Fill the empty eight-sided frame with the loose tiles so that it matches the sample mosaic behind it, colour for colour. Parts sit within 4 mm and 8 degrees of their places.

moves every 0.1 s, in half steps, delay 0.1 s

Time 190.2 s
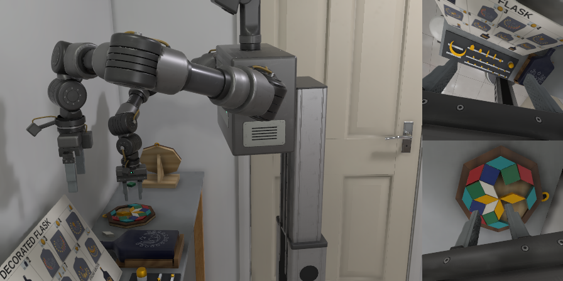C517 R420685669499600500401499487041e435580717 L417608520500600500488500599110e464531482

R487488544500536500500
R487488544500538500500
R485486542500538500500e515486527
R485486542500538500500e514484523
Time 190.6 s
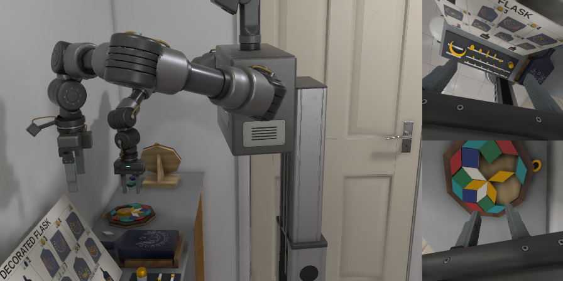C517 R417682679500600500401500514041e439578724 L417609520500600500488500599110e464532482

R485486542500538500500
R485488542500536500500
R484488544500536500500
R484486544500536500500
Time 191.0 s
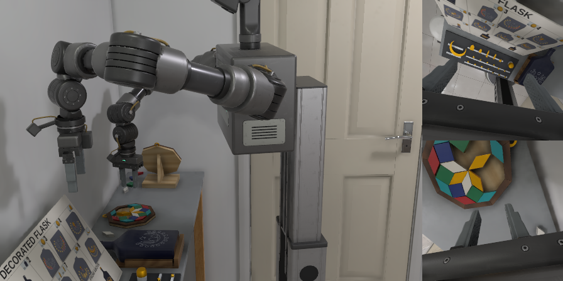C517 R414680688500600500409500541041e443575729 L417609520500600500488500599110e464531482

R487486544500536500500
R490488544500538500500
R488488542500538500500
R485488542500538500500
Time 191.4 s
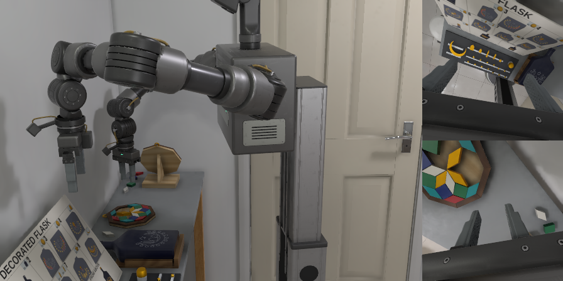C517 R411677697500600500423500564041e446574734 L417608520500600500488500599110e464531482

R485488542500536500500
R487488544500538500500
R487488541500536500500
R485488542500536500500
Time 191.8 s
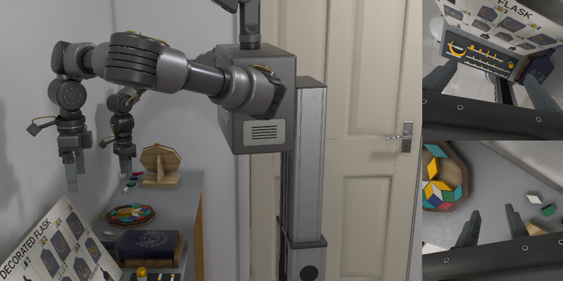C517 R408674706500600500443500582041e450573737 L417608520500600500488500599110e464531482

R485488542500538500500e507490510
R487488544500538500500
R487486549500536500500
R488486559500536500500
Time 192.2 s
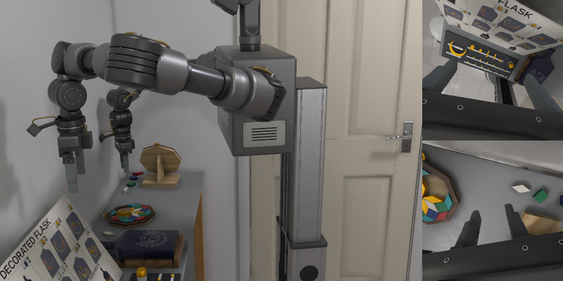C517 R405672715500600500467500595041e452572740 L417608520500600500488500599110e464532482

R492488572501538501500
R496494588501536501500
R497498598500532500500
R499498605500528500500
